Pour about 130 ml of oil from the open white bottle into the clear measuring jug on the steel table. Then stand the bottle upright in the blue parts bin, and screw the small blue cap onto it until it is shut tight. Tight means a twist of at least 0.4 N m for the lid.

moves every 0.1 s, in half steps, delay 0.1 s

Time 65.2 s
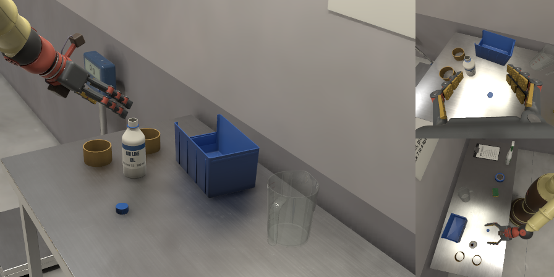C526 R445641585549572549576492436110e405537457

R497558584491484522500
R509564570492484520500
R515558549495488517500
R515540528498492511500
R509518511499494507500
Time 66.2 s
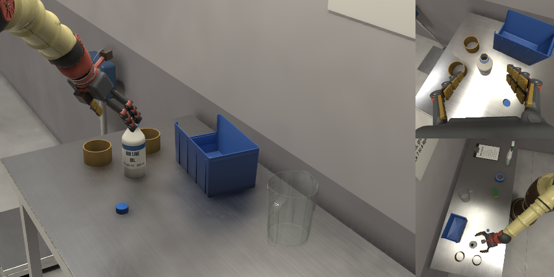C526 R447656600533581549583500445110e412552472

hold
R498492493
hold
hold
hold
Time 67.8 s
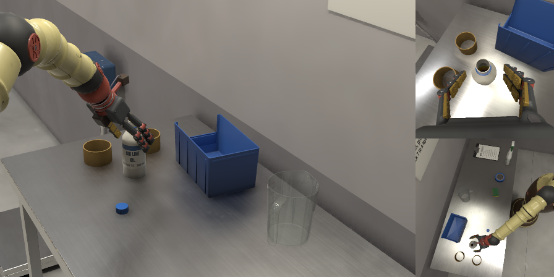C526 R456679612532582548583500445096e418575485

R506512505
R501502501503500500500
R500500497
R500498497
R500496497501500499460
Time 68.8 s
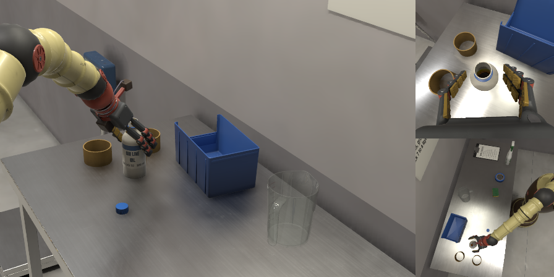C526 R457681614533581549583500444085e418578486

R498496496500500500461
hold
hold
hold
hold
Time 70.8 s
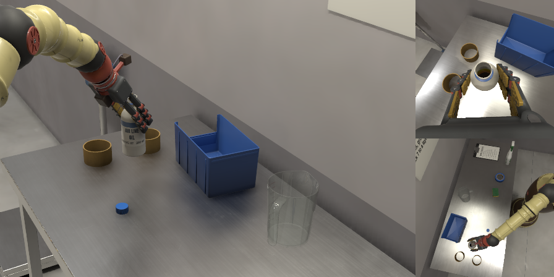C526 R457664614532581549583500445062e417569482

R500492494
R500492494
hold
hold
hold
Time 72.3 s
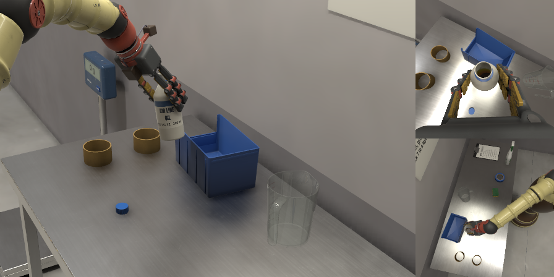C526 R485639591548582531580474446062e425553471

R590480425479502484500
R590492425479502484500
R590502428481502482500
R589506427481502482500
R590508425481502482500
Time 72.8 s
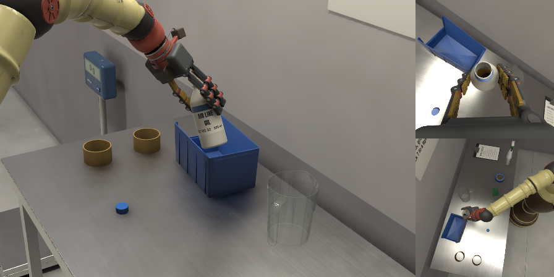C526 R511638571561578515574452452062e432551466

R590506425481500482500
R591506424479500484500
R589508424479502484500
R590508425481502482500
R590508425481502482500
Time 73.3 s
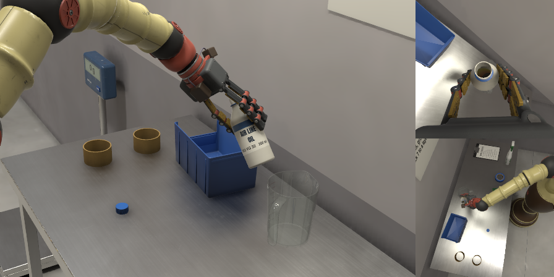C526 R533641554570571504566436461062e440552463

R589508427481502482500
R589508427479502484500
R590508425479502484500
R589506427481502482500
R586506427482500484500
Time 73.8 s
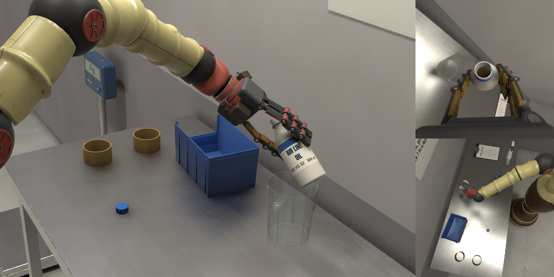C526 R559644534580559490555421473062e450556461

R579506431482500484500
R559504448487502488500
R537502466491502492500
R516496485
R504496493
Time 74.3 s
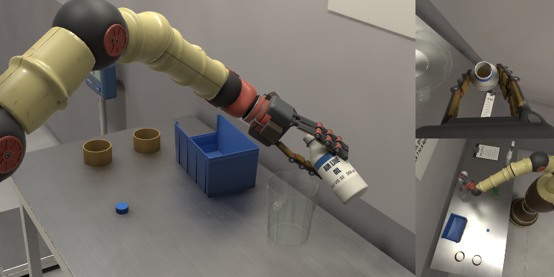C526 R570645525584552485549415480062e456559460

R497496497499500499500
R498496496
hold
hold
hold
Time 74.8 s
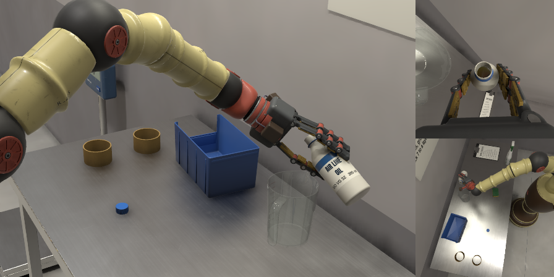C526 R570645525584552484549415480062e456560460

hold
hold
hold
hold
hold
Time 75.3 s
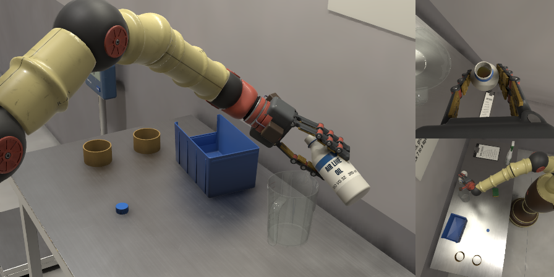C526 R570645525584552485549415480062e456560460

hold
hold
R500504494496500496500
R500514492491500492500
R501528490482500487500
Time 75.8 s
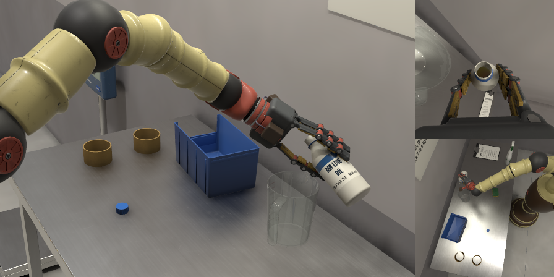C526 R571648524586548482546412484062e457561461

R502534489476500481500
R501534487474500479500
R499524489474498479500
R498506493476498478500
R498496496478500480500
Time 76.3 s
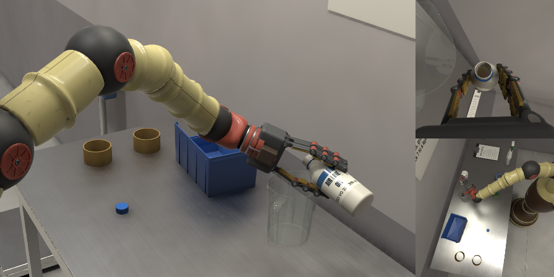C526 R571655523593527474529404505062e458574468

R498494496482500484500
R498494496487500491500
R500492497491500492500
R500492497491500492500
R498494496491500492500
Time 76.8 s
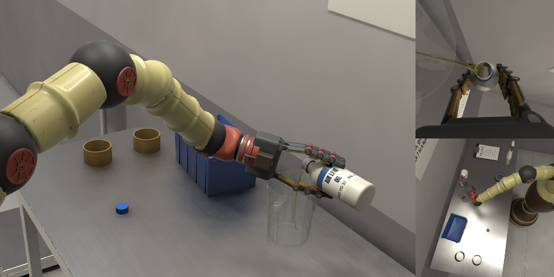C526 R571654523594517472521403515062e458580471

R497490497491500492500
R499486499490500491500
R499488499488500492500
R497490497490500493500
R497490497493500493500
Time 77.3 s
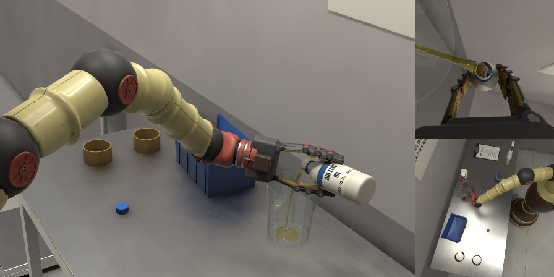C526 R571653523595508471515404524062e458584472

R497490497494500495500
R499492499496500496500
hold
hold
hold
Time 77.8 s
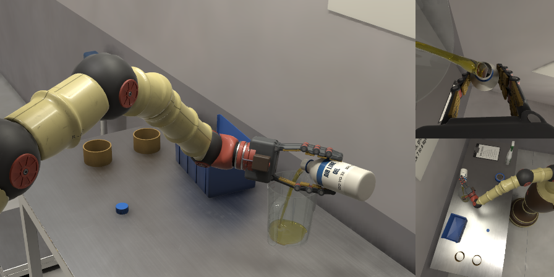C526 R571652523595504470512404527062e458585473

hold
hold
hold
hold
hold
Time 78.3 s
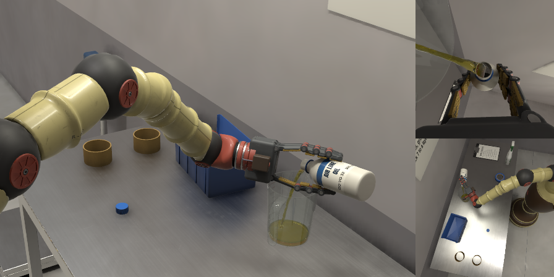C526 R571652523595504470512404527062e458585473

hold
hold
hold
hold
hold
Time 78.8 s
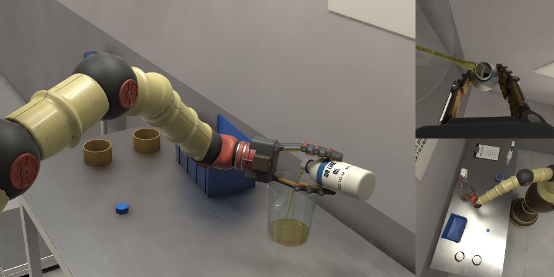C526 R571652523595504470512404527062e458585473

hold
hold
hold
hold
hold
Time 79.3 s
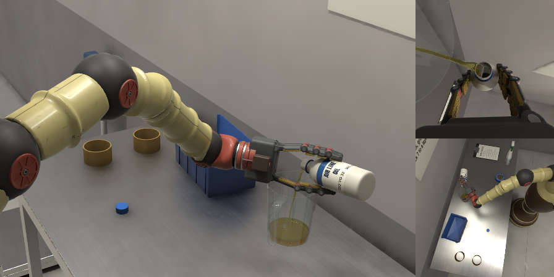C526 R571652523595504470512404527062e458585473

hold
hold
hold
hold
hold
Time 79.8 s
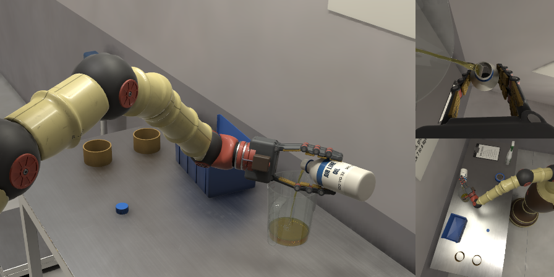C526 R571652523595504470512404527062e458585473

hold
hold
hold
R500498494507500504500
R500504494513500509500
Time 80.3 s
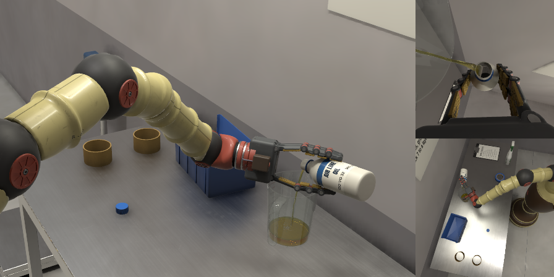C526 R571652523595507470514404524062e458585472

R501506493519500515500
R500506494524500519500
R500502494525500520500
R500500494525500520500
R498498496525500520500
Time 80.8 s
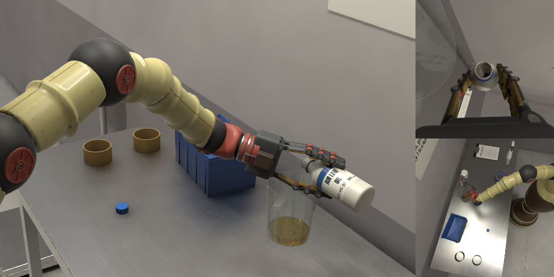C526 R571655522593528474530405504062e458576469

R499494499524500519500
R497494497518500516500
R498496496512500511500
hold
hold
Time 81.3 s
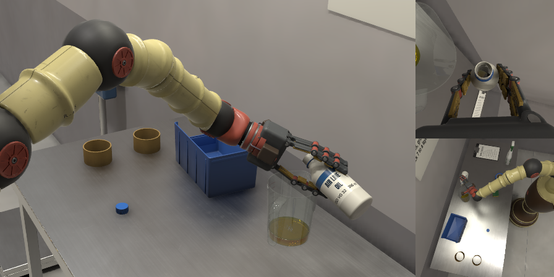C526 R571655523589540478539408492062e458569465

hold
hold
hold
R497496497
R497498497
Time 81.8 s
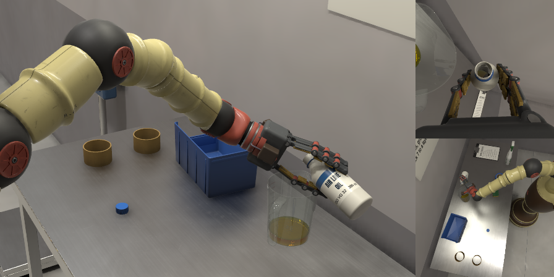C526 R571655523589540478539408493062e458569465

hold
hold
hold
R493482505504500504500
R485468516510502507500
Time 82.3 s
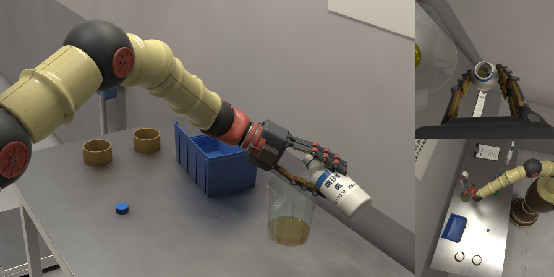C526 R570655523589541479540409492062e457569465

R473446532519504515500
R461438548525506520500
R452438567529506521500
R443460575531506523500
R440478581531504523500
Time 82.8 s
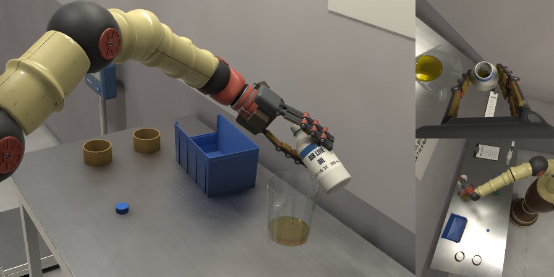C526 R559642540579560487554422468062e452562465

R439486585531504523500
R439492585532504521500
R439492585532504521500
R437492584532504521500
R437490584533506520500
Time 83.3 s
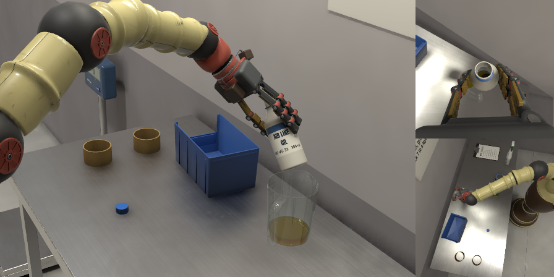C526 R543640563565576503565446447062e448564469

R436492585533506520500
R437494584533504520500
R437492584533504520500
R437492584533504520500
R437494584533506520500
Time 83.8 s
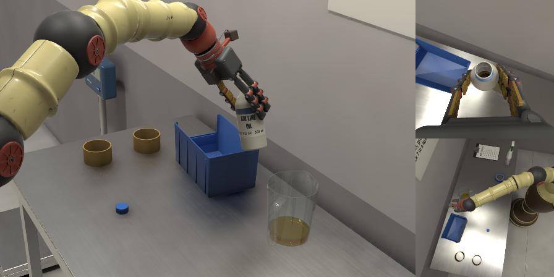C526 R528639584553582522569473433062e445569474

R439498582535506518500
R444508573533504517500
R452520559528502514500
R472530531516502509500
R489530509
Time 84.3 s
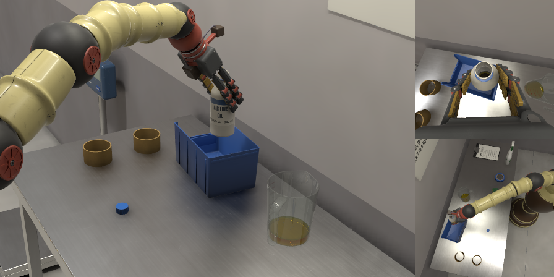C526 R515643602543581540568499427062e443575478

R498518496
hold
hold
hold
R497516492
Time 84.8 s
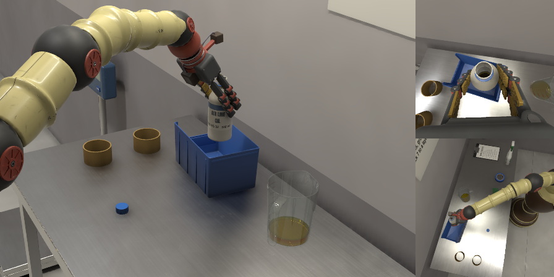C526 R515646602543581540568500427062e443575478

R497538489
R495566485
R492574482
R489568471
R487542464
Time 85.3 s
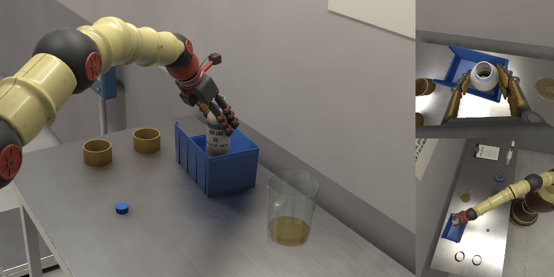C526 R514662599543581540568500427062e443576478

R488516459
R488504457
R489498452500502500500
R488498445500504500500
R486498436499506501500
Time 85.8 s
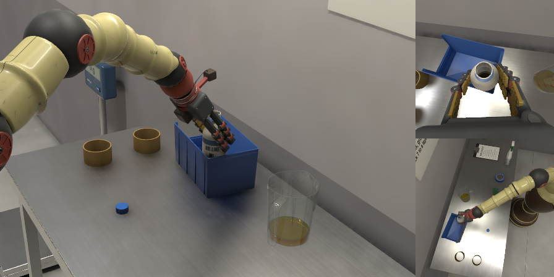C526 R511665587544580540567501426062e441565472

R484496431496508502500
R483494430497510500500
R483496430497510500500
R483496430499508501500
R484496431499508501500
